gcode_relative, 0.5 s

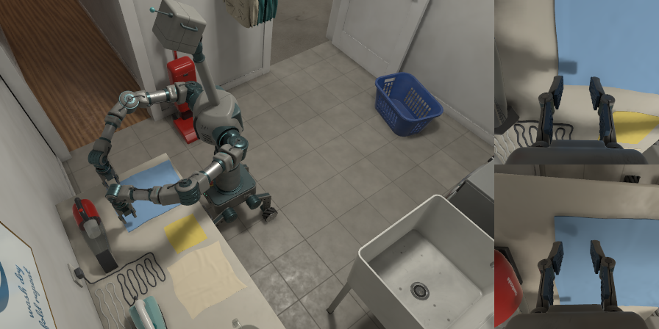R 638 -51 819, -1 0 -100, -99 -12 1, 42. L 637 180 824, 0 0 -100, -99 -13 0, 41. Base. Camera 595 1156 2310, -32 -51 -80, -85 53 0

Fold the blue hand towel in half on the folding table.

T1 G91 G1 X20.7 Y1.0 Z-11.1 A-0.2 B0.1 C-5.4 S41.7
T2 G91 G1 X21.0 Y0.8 Z-11.7 A0.1 B0.0 C-5.1 S40.5
